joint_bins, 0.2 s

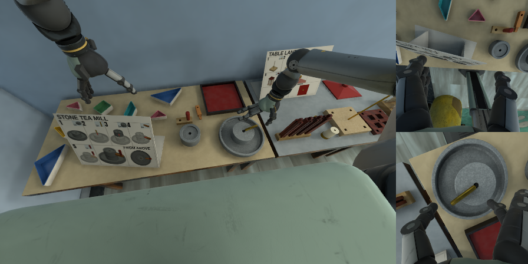R joints 90 62 -110 92 -72 14 46, 465 -372 940, -17 20 -96, 28 95 15, 98, tips 0 -59 145, 23 99 132, 0 57 147, -23 103 129. L joints 133 40 -123 108 -77 29 -118, 505 240 1191, 0 0 -100, 0 -100 0, 126, tips 0 76 145, 23 -74 147, 0 -74 147, -23 -74 147. Torso joints 837. Base. Camera 120 -10 1545, 47 -7 -88, -14 -99 0

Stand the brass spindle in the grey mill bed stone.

125 126 130 109 124 150 147 200 128 128 128 128 128 128 128 128 128 128 128 128 128 128 128 127 128 129 128 255 128 128 128 128 128 128 128 128 128 128 128 128 127 128 128 128
